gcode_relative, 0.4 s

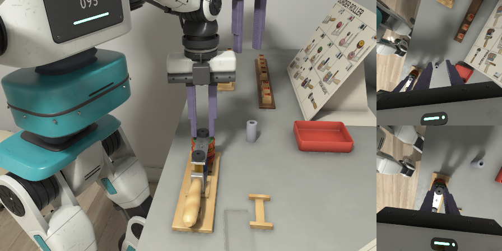R 383 32 912, 0 0 -100, 89 46 0, 26. L 399 239 1039, 0 0 -100, 60 80 0, 42. Base. Camera 665 -502 1272, -44 74 -50, 87 49 -4

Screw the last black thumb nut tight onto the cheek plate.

T1 G91 G1 X0.0 Y0.0 Z0.0 A0.0 B0.0 C-1.3 S37.6
